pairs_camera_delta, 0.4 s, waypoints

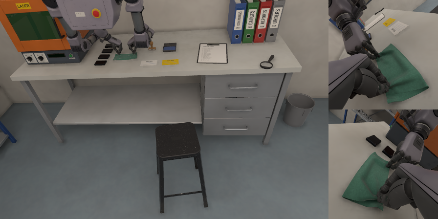R -254 -479 1858, 9 74 67, -99 -2 15, 0, tips 14 41 124, 20 48 125, 5 42 122, -12 43 56, -28 40 51. L -381 -475 1871, 9 74 67, -100 8 5, 0, tips 14 -43 124, 21 -50 125, 5 -44 124, -12 -43 56, -28 -40 51. Base. Camera 1773, -9 -74 -67

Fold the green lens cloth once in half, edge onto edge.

R: position x=+1 y=+2 z=+8 rotation rx=+0.1 ry=-0.2 rz=-0.2 grip=+1 thumb thumb_x=+6 thumb_y=+34 thumb_z=-18 index index_x=-2 index_y=-18 index_z=-8 middle middle_x=+0 middle_y=-10 middle_z=-7 ring ring_x=+0 ring_y=+0 ring_z=+0 little little_x=+0 little_y=-1 little_z=+1 | L: position x=+1 y=+1 z=+7 rotation rx=+0.1 ry=+0.0 rz=+0.0 thumb thumb_x=+6 thumb_y=-34 thumb_z=-18 index index_x=-2 index_y=+20 index_z=-9 middle middle_x=+0 middle_y=+12 middle_z=-8 ring ring_x=+0 ring_y=+0 ring_z=+0 little little_x=+0 little_y=+1 little_z=-1 | base forward=+0 left=+0 turn_left=+0.0
